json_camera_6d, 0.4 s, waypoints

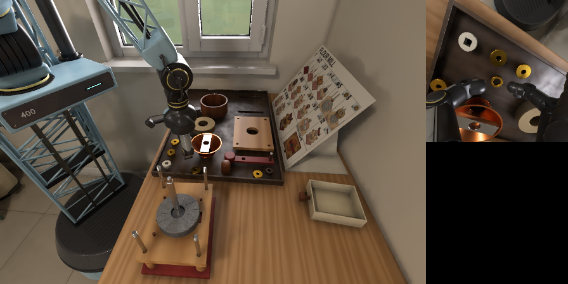R -101 17 716, -1 70 71, -34 -67 66, 36, tips 0 -31 158, 30 125 157, 0 28 160, -30 125 157. Camera 1364, -3 -75 -66
{"arm": {"position": [-0.101, 0.017, 0.716], "rotation": [-0.941, 0.236, -0.242, -0.339, -0.670, 0.661], "gripper": 0.036, "thumb": [0.000, -0.031, 0.158], "index": [0.030, 0.125, 0.157], "middle": [0.000, 0.028, 0.160], "ring": [-0.030, 0.125, 0.157]}}

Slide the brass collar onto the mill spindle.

{"arm": {"position": [-0.102, 0.024, 0.723], "rotation": [-0.941, 0.237, -0.242, -0.338, -0.669, 0.662], "gripper": 0.036, "thumb": [0.000, -0.031, 0.158], "index": [0.030, 0.125, 0.157], "middle": [0.000, 0.028, 0.160], "ring": [-0.030, 0.126, 0.157]}}
